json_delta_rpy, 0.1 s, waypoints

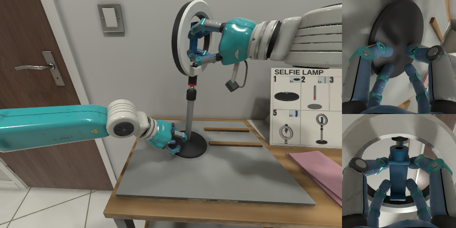R 518 -42 342, 66 76 0, -55 48 69, 35, tips 0 -25 123, 25 0 123, 0 23 122, -27 0 123. L 493 -4 48, 43 -61 -66, 85 2 53, 28, tips 0 21 123, 21 0 123, 0 -21 123, -21 0 123. Base. Head 3 29. Camera 166 5 332, 88 4 -48, 5 -100 0

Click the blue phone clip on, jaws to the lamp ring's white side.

{"right": {"position": {"x": 0.8, "y": 0.9, "z": -2.1}, "rotation": {"roll": 0.6, "pitch": 0.1, "yaw": 0.5}, "grip": 0.16, "thumb": {"thumb_x": 0.0, "thumb_y": 3.7, "thumb_z": -1.7}, "index": {"index_x": -6.0, "index_y": 1.0, "index_z": -2.0}, "middle": {"middle_x": -2.0, "middle_y": -7.1, "middle_z": -1.4}, "ring": {"ring_x": 5.9, "ring_y": 1.0, "ring_z": -1.9}}, "left": {"position": {"x": 0.0, "y": 1.5, "z": -7.7}, "rotation": {"roll": 1.0, "pitch": -0.1, "yaw": -0.3}, "grip": 0.30, "thumb": {"thumb_x": 0.0, "thumb_y": 0.2, "thumb_z": -0.3}, "index": {"index_x": 9.0, "index_y": 0.0, "index_z": 2.2}, "middle": {"middle_x": 0.0, "middle_y": -10.1, "middle_z": 3.1}, "ring": {"ring_x": -0.3, "ring_y": 0.0, "ring_z": 0.1}}, "base": {"forward": 0.7, "left": 0.0, "turn_left": 0.0}, "head": {"pan": -0.1, "tilt": 0.0}}
